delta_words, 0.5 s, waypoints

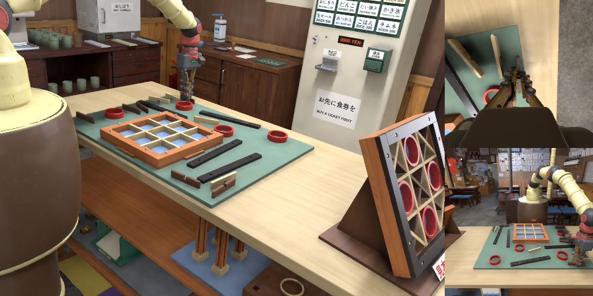R -107 471 1509, 0 100 0, 74 0 67, 7. Base. Camera 507, 4 42 91, 100 -8 0

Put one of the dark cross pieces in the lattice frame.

R left 1 up 33 near 6 cw 1 close 7
